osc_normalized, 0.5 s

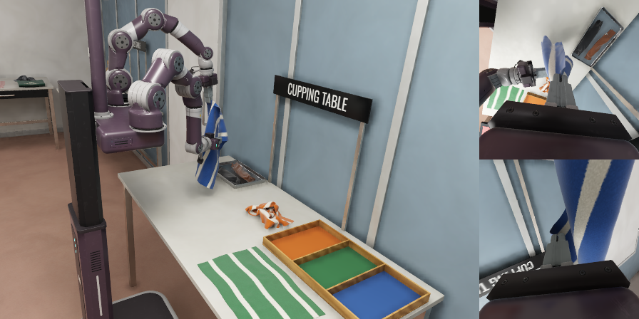R 499 68 321, 84 52 -14, -52 85 0, 2. L 475 138 509, 11 -2 -99, 94 33 10, 3. Base. Camera -340 -1425 885, 51 78 -36, 85 -52 6

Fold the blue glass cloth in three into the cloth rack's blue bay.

[-0.032, 0.027, 0.091, -0.124, 0.137, -0.001, 0.92, 0.072, 0.081, -0.015, 0.028, -0.027, -0.152, 0.94, 0.000, 0.000, 0.000]
